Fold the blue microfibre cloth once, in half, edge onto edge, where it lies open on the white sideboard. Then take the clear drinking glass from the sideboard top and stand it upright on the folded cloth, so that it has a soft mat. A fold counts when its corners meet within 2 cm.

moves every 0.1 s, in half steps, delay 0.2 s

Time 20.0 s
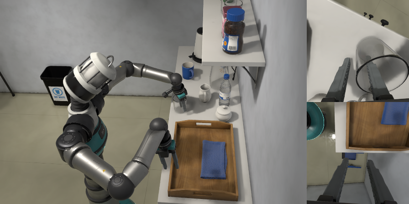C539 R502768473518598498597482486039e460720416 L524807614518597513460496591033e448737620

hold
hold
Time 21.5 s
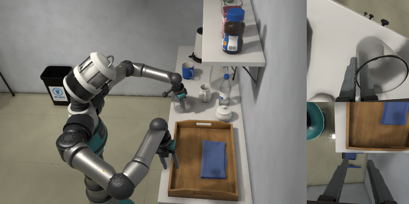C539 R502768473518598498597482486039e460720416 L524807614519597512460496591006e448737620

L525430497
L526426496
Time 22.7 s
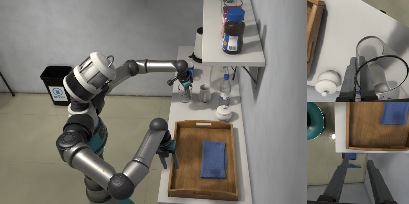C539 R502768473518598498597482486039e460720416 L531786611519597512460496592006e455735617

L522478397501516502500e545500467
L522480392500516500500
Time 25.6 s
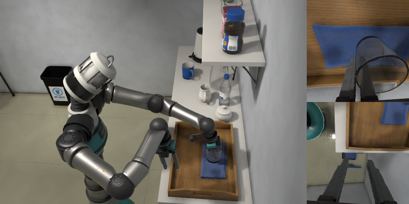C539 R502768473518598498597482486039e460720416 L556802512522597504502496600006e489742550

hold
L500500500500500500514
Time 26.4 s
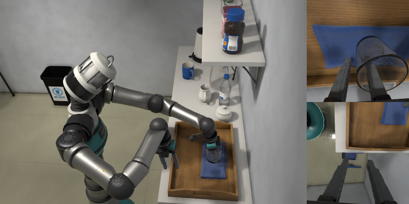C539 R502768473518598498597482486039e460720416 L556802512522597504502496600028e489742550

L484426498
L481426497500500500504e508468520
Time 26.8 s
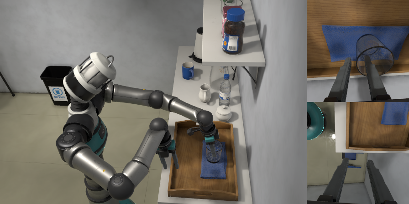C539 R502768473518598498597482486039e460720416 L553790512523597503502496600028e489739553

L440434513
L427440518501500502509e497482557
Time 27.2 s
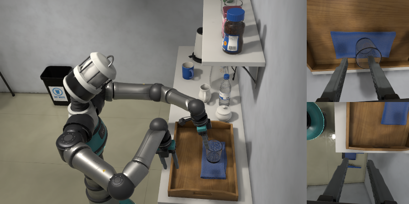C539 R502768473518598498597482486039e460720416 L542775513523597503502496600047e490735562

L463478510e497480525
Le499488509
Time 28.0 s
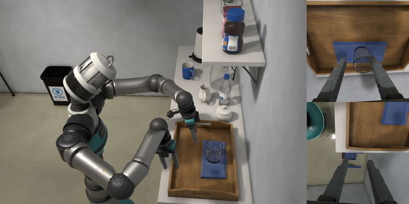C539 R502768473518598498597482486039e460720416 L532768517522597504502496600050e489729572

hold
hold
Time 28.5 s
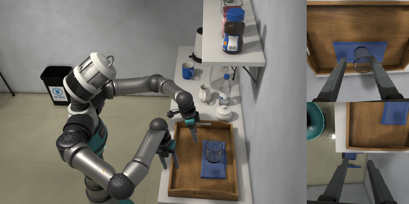C539 R502768473518598498597482486039e460720416 L532768516522597504502496600050e489729572

done
